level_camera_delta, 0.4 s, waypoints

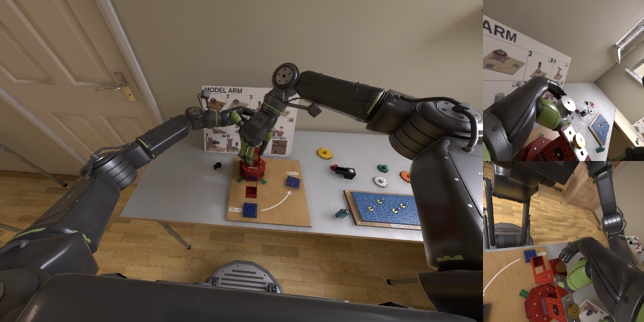R 43 378 331, -2 100 -2, -75 -3 -66, 34, tips 15 23 124, 24 73 125, 6 72 125, -10 40 63, -21 39 57. L 54 377 490, 88 24 -41, -42 0 -91, 32, tips 16 -24 124, 23 -70 125, 6 -70 125, -10 -43 56, -22 -42 51. Base. Head 5 50. Camera 1396, 0 77 63, 100 0 0

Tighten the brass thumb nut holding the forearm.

R498502498501437501496t500501501i500497501m500497500r500500502l500500502 L498499500500500500485t502481495i499510498m500510497r500500500l501501501 B500500500 E499500
